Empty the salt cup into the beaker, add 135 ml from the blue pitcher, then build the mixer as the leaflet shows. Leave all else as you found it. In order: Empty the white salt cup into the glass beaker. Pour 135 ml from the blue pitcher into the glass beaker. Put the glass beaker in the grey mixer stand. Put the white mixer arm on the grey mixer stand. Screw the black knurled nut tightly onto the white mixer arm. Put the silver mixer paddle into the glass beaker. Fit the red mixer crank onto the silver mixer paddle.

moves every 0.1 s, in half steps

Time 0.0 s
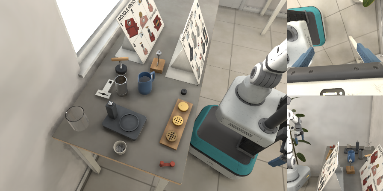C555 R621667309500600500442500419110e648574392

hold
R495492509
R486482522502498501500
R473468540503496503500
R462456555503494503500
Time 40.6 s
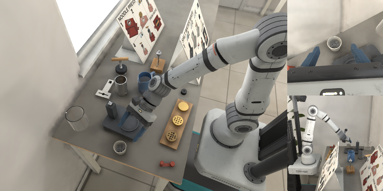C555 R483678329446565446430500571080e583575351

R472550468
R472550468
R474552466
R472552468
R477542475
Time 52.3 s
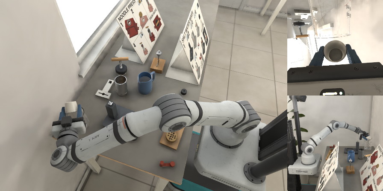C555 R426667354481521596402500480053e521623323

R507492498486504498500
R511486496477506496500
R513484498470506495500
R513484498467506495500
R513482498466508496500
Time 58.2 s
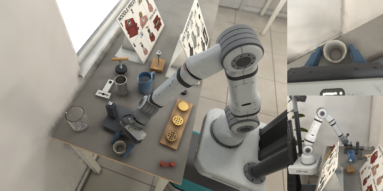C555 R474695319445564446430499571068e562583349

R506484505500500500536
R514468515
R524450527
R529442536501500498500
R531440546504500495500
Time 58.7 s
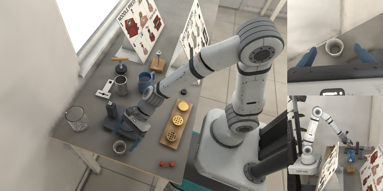C555 R479684325446565447430499571101e573578350

R532446552507500492500
R531454559509500489500
R531458565511498488500
R531462570513498488500
R532462573513500488500
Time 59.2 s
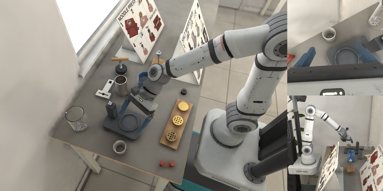C555 R487672342453574453429499571104e588575351

R529464573513500488500
R523468574512500486500
R520476577512498486500
R521480579513498488500
R521488582512498489500
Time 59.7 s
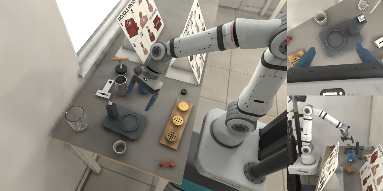C555 R494665362461584461429499570104e594574352

R519494584511500488500
R517500587511500488500
R515502585511498491500
R514504584511498491500
R513504586511498491500
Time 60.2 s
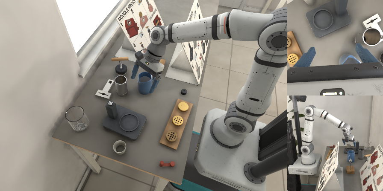C555 R499665385470590469428500569104e590575357

R514504587509498489500
R515504585509498489500
R513504570509500492500
R507502549507500495500
R503500527
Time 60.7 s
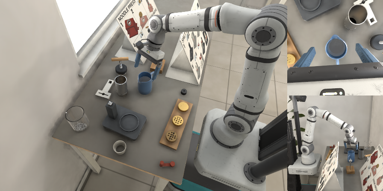C555 R502666403476594475427500569104e584576363

R501500508501500498500
hold
hold
R500512500
R501524498
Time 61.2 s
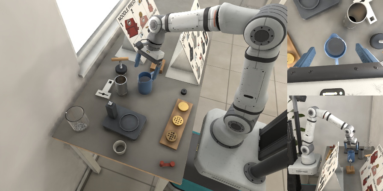C555 R502667403476594475427500569104e584577364

R501540498
R500550500
R499556502
R498558499
R500558500
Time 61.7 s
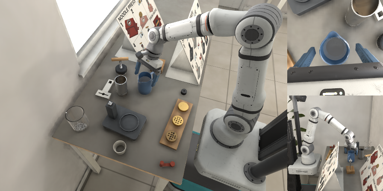C555 R502681403476594475427500569104e579578367

R501556498
R500546500
R500532500
R500516500
hold
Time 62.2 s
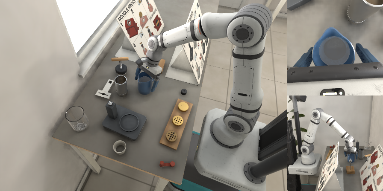C555 R502690403476594475427500569104e575580371

hold
hold
R502500501500500500460
R502500501500500500460
R500500500500500500460
hold
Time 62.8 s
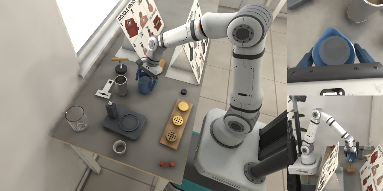C555 R502690403476594475427500569090e575580371

R500498500500500500460
R500498500500500500460
R500500500500500500460
R500500500500500500490
R500500500500500500490
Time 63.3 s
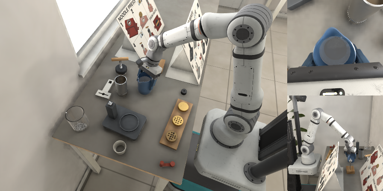C555 R502690403476594475427500569077e575580371

R500500500500500500490
hold
hold
hold
hold
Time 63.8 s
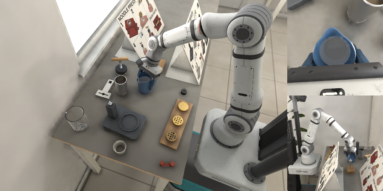C555 R502690403476594475427500569077e575580371

hold
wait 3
R500496500
R500492500
R500484500
R500476500
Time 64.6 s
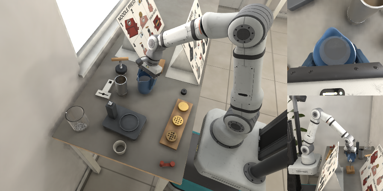C555 R502688403477594475427500569077e576580370

R500464500
R502452501
R502462501
hold
hold
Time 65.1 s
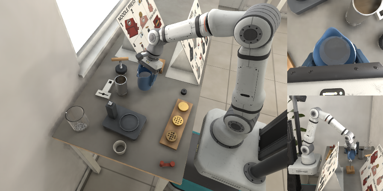C555 R502682403477594475427500569077e579579368

hold
R501472498
R501450498
R503440500
R502444501
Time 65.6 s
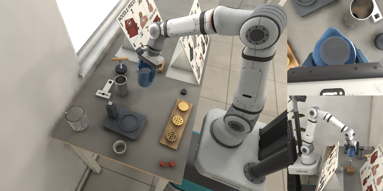C555 R502673403477594475427500569077e582577366

R499442502
R500442500
R496446499500498500500
R490452496500496500500
R481460494500496500500
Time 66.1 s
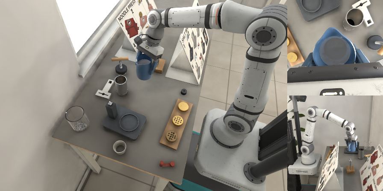C555 R500659402477594475426500567077e585576363

R475468492500494500500
R467478489500490500500
R461486487500488500500
R455492484499488502500
R451496483499486502500
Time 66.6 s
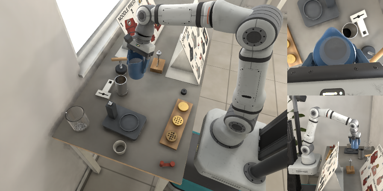C555 R490655399480594473420500560077e579578365

R448500483500486500500
R449500482502486501500
R452498482502486501500
R454494483499486502500
R451496486499486502500
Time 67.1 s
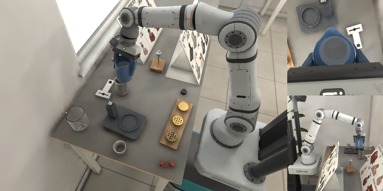C555 R477656394483594470413500549077e568582368

R449496485500486500500
R449496482500486500500
R451494480500486500500
R451494483500486500500
R452496482502486501500
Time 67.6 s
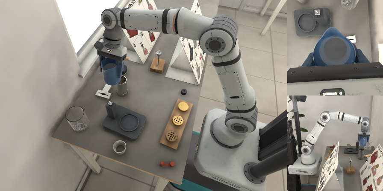C555 R463655390488594469407500537077e556588370

R453500480502488501500
R455498479503488500500
R455496476503488500500
R455498476503488500500
R454498473506488500500
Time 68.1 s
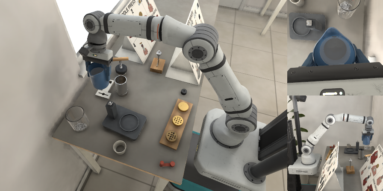C555 R451656384492595470404500526077e545596370

R454500470506488500500
R457500470506490500500
R459500474506490500500
R457498476506490500500
R455500476507488498500
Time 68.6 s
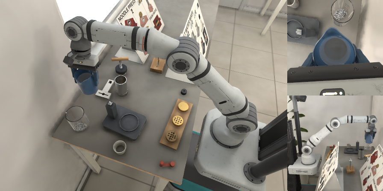C555 R439656377496597475401500516077e533606367

R459502477508490499500
R462506477508490499500
R468506482508492499500
R472512486511492499500
R481516491514494499500
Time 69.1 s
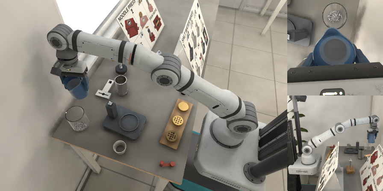C555 R429659372498599484400500508077e520621364

R488518495514496499500
R493524499516496500500
R496526502517496499500
R498524499517496499500
R499526502518498500500
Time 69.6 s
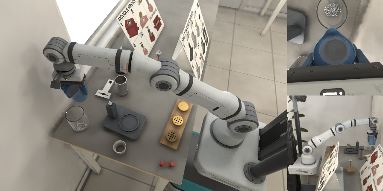C555 R427667372500600499400500505077e519623360

R500524503518498500500
R502522501517498499500
R499520502514498499500
R499512502511498499500
R501504498
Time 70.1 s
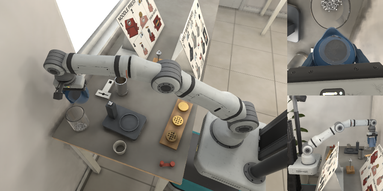C555 R427673372500599512400500503077e520620356

hold
hold
hold
hold
hold
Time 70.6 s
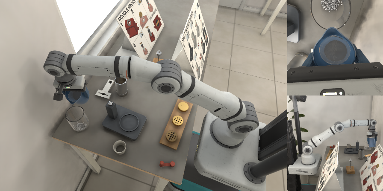C555 R427673372500599512400500503077e520620356

R503494500
hold
hold
hold
hold
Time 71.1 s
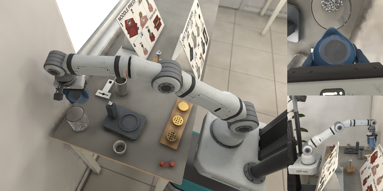C555 R427673372500599512400500503077e520620356

hold
hold
hold
hold
hold
